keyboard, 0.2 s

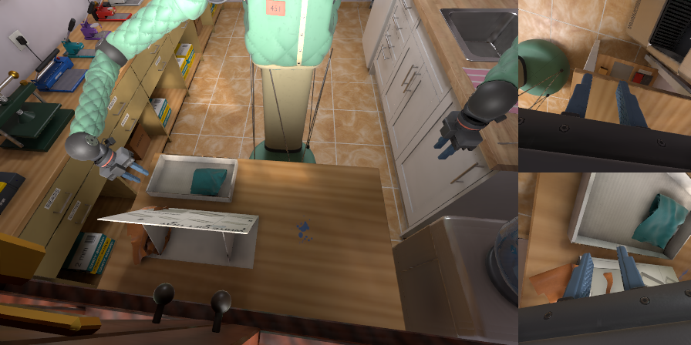R -480 738 457, 43 90 2, 78 -38 49, 33. L 549 640 460, 0 100 0, -8 0 -100, 33. Base. Camera 868, -4 85 53, 100 5 0

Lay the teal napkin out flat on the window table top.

R> a4 f12 s5 i4 e2 l6
